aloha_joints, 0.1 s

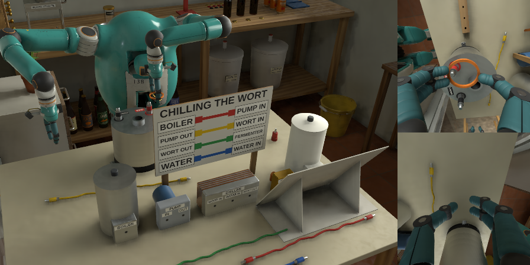R joints 79 99 -79 105 -78 77 18, 391 -453 973, 0 0 -100, -100 -9 0, 21, tips 0 -20 146, 12 19 147, -12 18 146. L joints 111 33 -76 96 -72 89 76, 377 -40 1068, -1 0 -100, 98 -19 -1, 48, tips 0 34 132, 12 -32 132, -12 -32 132. Torso joints 486. Base. Camera 1815 -509 1877, -76 35 -55, 40 91 2
[1.942, 0.574, -1.329, 1.680, -1.264, 1.547, 1.324, 0.38, 0.000, 0.034, 0.132, 0.012, -0.032, 0.132, -0.012, -0.032, 0.132, 1.382, 1.720, -1.380, 1.829, -1.367, 1.347, 0.308, 0.17, 0.000, -0.020, 0.146, 0.012, 0.019, 0.147, -0.012, 0.018, 0.146, 0.486, 0.000, 0.000, 0.000]

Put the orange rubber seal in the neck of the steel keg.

[1.975, 0.416, -1.349, 1.485, -1.276, 1.544, 1.354, 0.26, 0.000, 0.028, 0.130, 0.012, -0.028, 0.131, -0.012, -0.027, 0.130, 1.381, 1.720, -1.380, 1.827, -1.367, 1.346, 0.307, 0.17, 0.000, -0.020, 0.145, 0.012, 0.019, 0.147, -0.012, 0.018, 0.146, 0.486, 0.000, 0.000, 0.000]
